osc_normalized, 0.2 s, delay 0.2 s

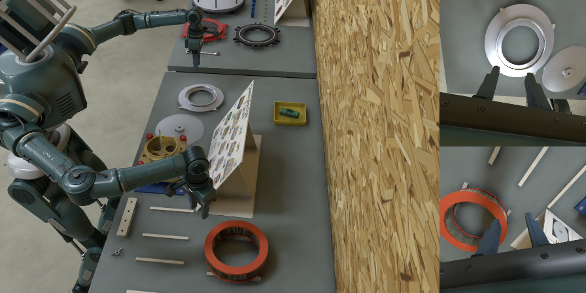R 591 -299 971, 0 1 -100, -76 66 0, 42. L 456 472 973, 0 -18 -98, 2 -98 18, 43. Base. Camera 769 -1126 2019, -10 72 -68, 99 12 -1

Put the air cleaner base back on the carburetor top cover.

[0.039, -0.063, -0.042, 0.002, 0.003, 0.209, 0.24, 0.000, 0.000, 0.000, 0.000, 0.000, 0.000, 0.21, 0.000, 0.000, 0.000]
